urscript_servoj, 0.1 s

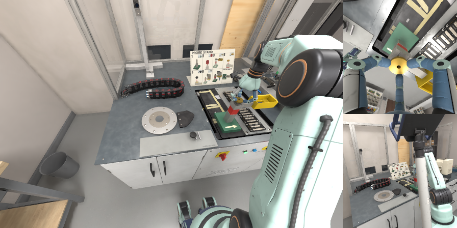R joints 28 25 74 5 74 54, 486 -254 1071, 0 1 -100, 11 -99 -1, 37, tips 0 -29 133, 21 12 133, -22 12 133. Torso joints 250. Base. Camera 52 199 1497, 66 -10 -74, -14 -99 0
servoj([0.4946, 0.4387, 1.2868, 0.0849, 1.2856, 0.9502])
rq_move(189)
set_thumb([0.000, -0.029, 0.133])
set_index([0.021, 0.012, 0.133])
set_middle([-0.022, 0.012, 0.133])
set_torso([0.250])
set_base([0.000, 0.000, 0.0000])

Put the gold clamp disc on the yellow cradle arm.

servoj([0.4942, 0.4416, 1.2967, 0.0854, 1.2728, 0.9493])
rq_move(215)
set_thumb([0.000, -0.013, 0.124])
set_index([0.001, -0.001, 0.118])
set_middle([0.001, 0.001, 0.117])
